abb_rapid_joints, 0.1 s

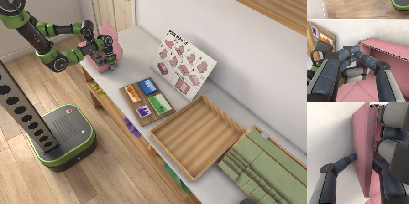R joints -11 7 78 -20 -89 -78, 493 -129 24, 0 34 -94, -2 94 34, 4, tips 0 -10 143, 12 12 144, -12 11 144. L joints -35 9 84 -2 -94 -58, 439 -114 89, -3 -61 -79, 4 79 -61, 0, tips 0 0 142, 12 -4 146, -12 -4 146. Torso joints 731. Base. Camera 9 -1154 1089, 40 45 -80, 77 -63 4
T_ROB_R: MoveAbsJ [-11.5,6.7,78.5,-19.9,-89.0,-78.3], vmax, fine, tool0;
T_ROB_R: g_MoveTo 3.6;
T_ROB_R: Set_thumb [0.0,-9.6,142.7];
T_ROB_R: Set_index [11.5,11.7,143.8];
T_ROB_R: Set_middle [-11.5,10.6,143.6];
T_ROB_L: MoveAbsJ [-35.0,9.1,83.9,-1.8,-94.0,-57.9], vmax, fine, tool0;
T_ROB_L: g_MoveTo 0.0;
T_ROB_L: Set_thumb [0.0,-0.3,141.5];
T_ROB_L: Set_index [11.5,-4.0,145.6];
T_ROB_L: Set_middle [-11.5,-4.0,145.9];
Set_torso [731.2];
Set_base [0.0,0.0,0.0];

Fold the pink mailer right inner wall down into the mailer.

T_ROB_R: MoveAbsJ [-11.4,6.7,78.0,-19.7,-88.6,-78.4], vmax, fine, tool0;
T_ROB_R: g_MoveTo 0.0;
T_ROB_R: Set_thumb [0.0,5.6,136.4];
T_ROB_R: Set_index [11.5,-9.5,132.2];
T_ROB_R: Set_middle [-11.5,-7.7,133.9];
T_ROB_L: MoveAbsJ [-34.9,9.1,82.7,-1.8,-92.8,-58.0], vmax, fine, tool0;
T_ROB_L: Set_thumb [0.0,-1.2,141.5];
T_ROB_L: Set_index [11.5,1.0,143.6];
T_ROB_L: Set_middle [-11.5,1.0,143.9];
Set_base [0.0,0.1,0.0];
